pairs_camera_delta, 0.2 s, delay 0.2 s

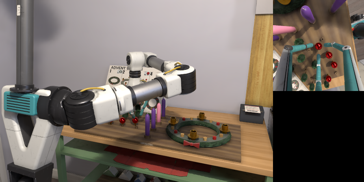R -6 124 1270, 0 97 26, -97 7 -24, 46, tips 0 -29 199, 25 14 199, -25 15 199. Base. Camera 1371, -1 -97 -25

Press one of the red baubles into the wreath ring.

position x=-1 y=+25 z=+8 rotation rx=-0.1 ry=+0.0 rz=+0.0 grip=-1 thumb thumb_x=+0 thumb_y=-1 thumb_z=+0 index index_x=+0 index_y=+0 index_z=+0 middle middle_x=+0 middle_y=+0 middle_z=+0 | base forward=+0 left=+0 turn_left=+0.0
